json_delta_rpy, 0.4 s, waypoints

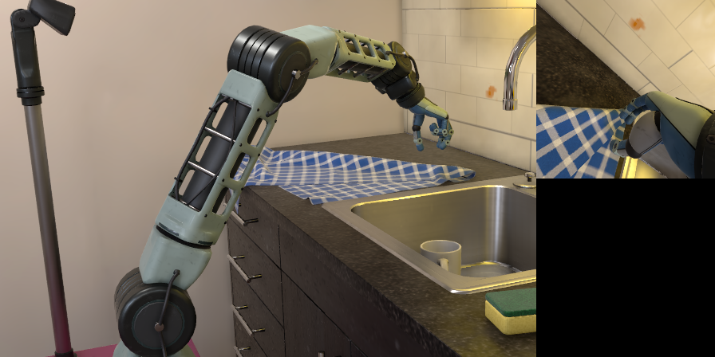R 944 191 992, 0 0 -100, 100 -5 0, 35, tips 12 15 104, 20 63 105, 6 63 105, -9 34 55, -18 33 50. Camera 120 -1283 1328, 28 93 -23, 95 -30 -6

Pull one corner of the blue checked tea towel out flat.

{"arm": {"position": {"x": -124.2, "y": 49.8, "z": 12.6}, "rotation": {"roll": 0.0, "pitch": 0.2, "yaw": 24.4}, "grip": 0.44, "thumb": {"thumb_x": -0.1, "thumb_y": 0.4, "thumb_z": 0.0}, "middle": {"middle_x": -0.1, "middle_y": -0.4, "middle_z": 0.3}, "ring": {"ring_x": 0.0, "ring_y": 0.1, "ring_z": -0.6}, "little": {"little_x": 0.9, "little_y": 0.3, "little_z": -0.8}}}
